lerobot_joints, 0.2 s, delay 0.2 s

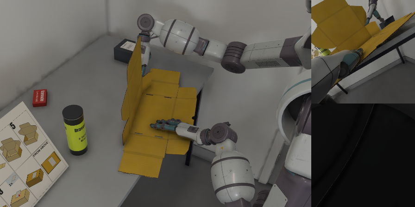R joints 73 23 -26 62 69 -102 -84, 814 -231 856, 2 -6 -100, -21 98 -7, 119, tips -2 -32 139, 34 176 122, 6 190 126. L joints 24 23 -50 125 -34 -73 60, 515 -5 749, 36 -2 -93, -93 -3 -36, 33, tips 66 -130 91, 38 -176 120, 6 -189 127. Torso joints 472. Base. Camera 172 929 1810, 33 -68 -65, -88 -47 4
{"right_j1.pos": 73.4, "right_j2.pos": 22.9, "right_j3.pos": -25.7, "right_j4.pos": 62.5, "right_j5.pos": 69.1, "right_j6.pos": -102.0, "right_j7.pos": -83.8, "right_grip.pos": 100, "right_thumb_x.pos": -1.9, "right_thumb_y.pos": -32.1, "right_thumb_z.pos": 139.2, "right_index_x.pos": 33.7, "right_index_y.pos": 175.5, "right_index_z.pos": 121.9, "right_middle_x.pos": 6.4, "right_middle_y.pos": 190.0, "right_middle_z.pos": 125.7, "left_j1.pos": 23.6, "left_j2.pos": 23.4, "left_j3.pos": -50.5, "left_j4.pos": 125.0, "left_j5.pos": -33.7, "left_j6.pos": -72.8, "left_j7.pos": 59.9, "left_grip.pos": 27, "left_thumb_x.pos": 65.9, "left_thumb_y.pos": -129.6, "left_thumb_z.pos": 91.4, "left_index_x.pos": 37.9, "left_index_y.pos": -176.5, "left_index_z.pos": 120.4, "left_middle_x.pos": 6.3, "left_middle_y.pos": -188.8, "left_middle_z.pos": 126.7, "t1.pos": 471.8, "forward.pos": 0.0, "left.pos": 0.0, "turn_left.pos": 0.0}

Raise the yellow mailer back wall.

{"right_j1.pos": 73.5, "right_j2.pos": 22.5, "right_j3.pos": -26.2, "right_j4.pos": 60.7, "right_j5.pos": 68.8, "right_j6.pos": -101.4, "right_j7.pos": -85.8, "right_grip.pos": 100, "right_thumb_x.pos": -1.7, "right_thumb_y.pos": -34.8, "right_thumb_z.pos": 137.5, "right_index_x.pos": 37.7, "right_index_y.pos": 176.8, "right_index_z.pos": 120.0, "right_middle_x.pos": 6.7, "right_middle_y.pos": 189.4, "right_middle_z.pos": 126.1, "left_j1.pos": 24.5, "left_j2.pos": 22.8, "left_j3.pos": -49.6, "left_j4.pos": 124.3, "left_j5.pos": -28.6, "left_j6.pos": -75.4, "left_j7.pos": 57.7, "left_grip.pos": 15, "left_thumb_x.pos": 66.9, "left_thumb_y.pos": -129.3, "left_thumb_z.pos": 91.5, "left_index_x.pos": 36.9, "left_index_y.pos": -170.4, "left_index_z.pos": 126.4, "left_middle_x.pos": 7.3, "left_middle_y.pos": -173.8, "left_middle_z.pos": 140.7, "t1.pos": 471.2, "forward.pos": 0.1, "left.pos": 0.0, "turn_left.pos": 0.0}
